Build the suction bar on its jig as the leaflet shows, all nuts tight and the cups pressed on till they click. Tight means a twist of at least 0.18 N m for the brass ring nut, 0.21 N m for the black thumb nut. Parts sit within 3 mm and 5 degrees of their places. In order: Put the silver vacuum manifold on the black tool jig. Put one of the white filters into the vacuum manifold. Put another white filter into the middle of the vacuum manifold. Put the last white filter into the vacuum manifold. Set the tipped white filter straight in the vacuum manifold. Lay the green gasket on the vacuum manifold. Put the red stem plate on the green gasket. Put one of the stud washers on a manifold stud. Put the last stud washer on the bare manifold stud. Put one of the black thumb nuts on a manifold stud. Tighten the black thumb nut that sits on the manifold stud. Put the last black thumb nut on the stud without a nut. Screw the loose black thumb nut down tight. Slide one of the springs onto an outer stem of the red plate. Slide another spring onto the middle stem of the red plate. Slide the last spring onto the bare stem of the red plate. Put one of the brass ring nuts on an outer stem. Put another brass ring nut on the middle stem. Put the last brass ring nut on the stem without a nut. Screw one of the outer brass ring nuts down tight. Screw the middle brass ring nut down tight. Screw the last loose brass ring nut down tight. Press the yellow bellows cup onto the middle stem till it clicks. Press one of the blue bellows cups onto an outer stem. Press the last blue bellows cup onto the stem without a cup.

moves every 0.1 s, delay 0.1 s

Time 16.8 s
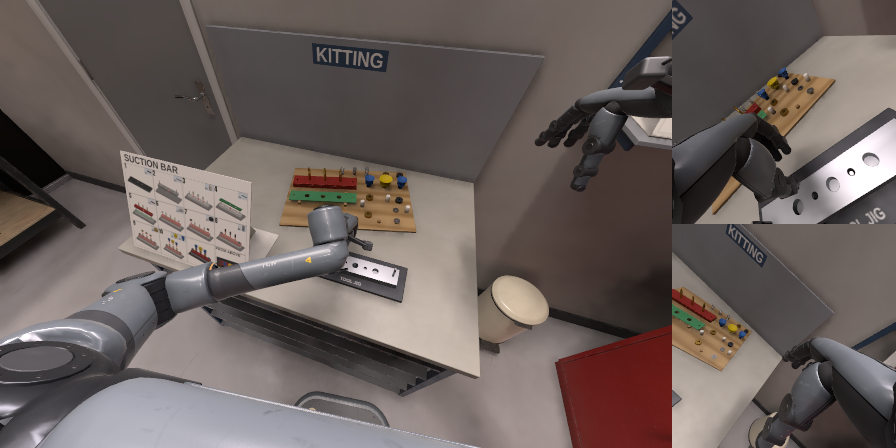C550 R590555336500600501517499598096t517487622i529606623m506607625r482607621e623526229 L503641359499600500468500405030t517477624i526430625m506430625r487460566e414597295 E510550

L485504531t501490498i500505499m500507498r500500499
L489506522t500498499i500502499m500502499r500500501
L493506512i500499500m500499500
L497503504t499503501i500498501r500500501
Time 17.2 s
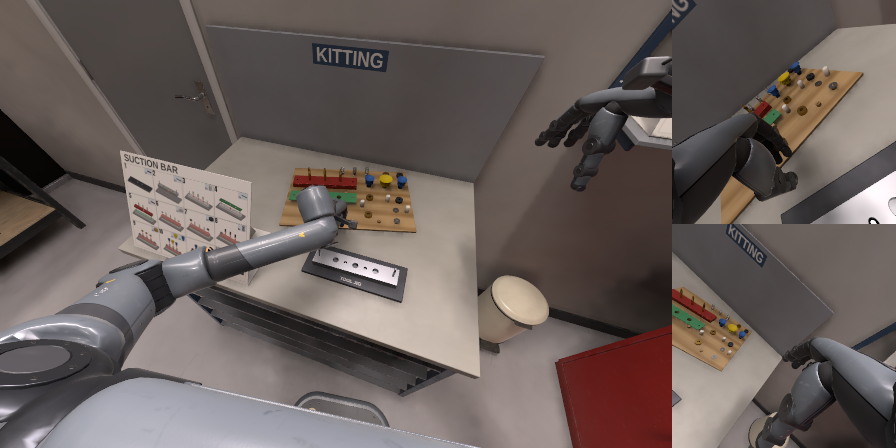C550 R590555336500600501517499598096t517487622i529606623m506607625r482607621e623526229 L497642370499600500468500405020t517471623i525434624m506435624r487460566e414595297 E510550

Lt500502501
hold
hold
L500500500 B501500496
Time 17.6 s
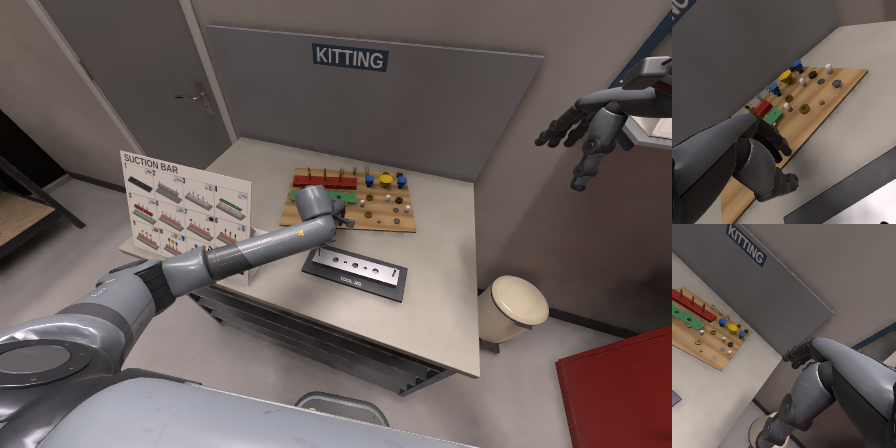C550 R590555336500600501517499598096t517487622i529606623m506607625r482607621e623526229 L496643371499600500468500405026t517475624i525432625m506432624r487460567e413595297 E510550

B503500484
B505500466
R502500500 L502500500 B508500450
R504501499 L504500500 B510499439
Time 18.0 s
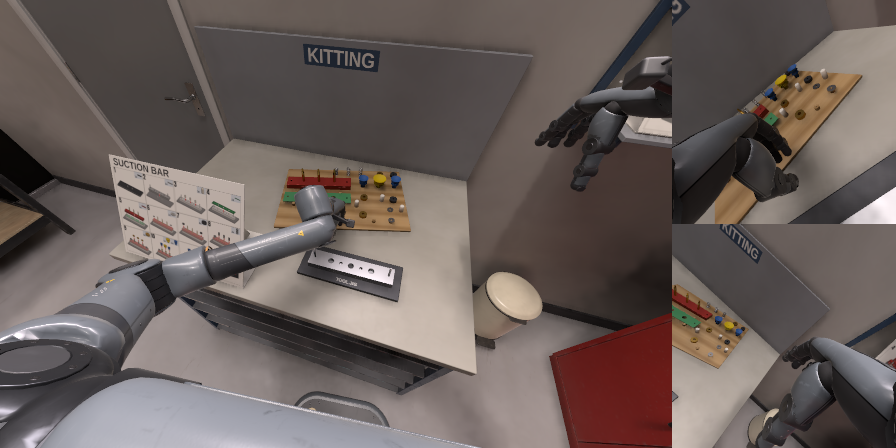C550 R590555336500600501517499598096t517487622i529606623m506607625r482607621e623526229 L497643371500600500468500405026t517475624i525432625m506432624r487460567e414595297 E510550

B511499433
R501500499 B511499433
B510499438
L499499499 B509499447
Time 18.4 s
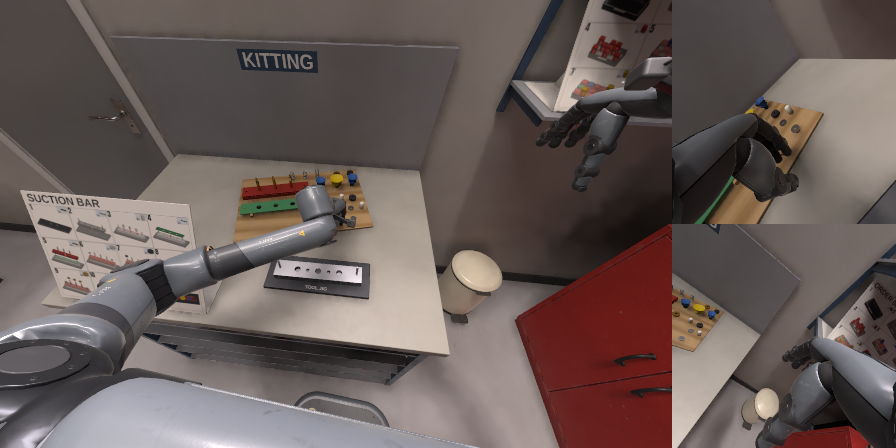C550 R590555336499600501517499598096t517487622i529606623m506607625r482607621e622525226 L497643371499600500468500405026t517475624i525432625m506432624r487460567e415595299 E510550

B506500461
R499500500 B504500478
L498500500
R497499501 L497500500
